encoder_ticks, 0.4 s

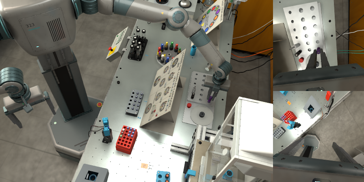R joints 109 41 -96 122 -74 88 -100, 494 -170 1304, 0 0 -100, 0 -100 0, 128. L joints 78 58 -118 44 -65 60 -61, 591 713 973, 0 0 -100, 67 74 -1, 15. Torso joints 941. Base. Camera 1128 -26 2254, -50 24 -83, 44 90 0
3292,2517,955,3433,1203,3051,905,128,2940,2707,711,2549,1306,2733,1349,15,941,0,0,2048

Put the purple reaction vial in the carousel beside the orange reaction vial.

3293,2517,955,3435,1204,3051,906,128,3083,2820,685,2737,1204,2791,1442,0,941,0,0,2048
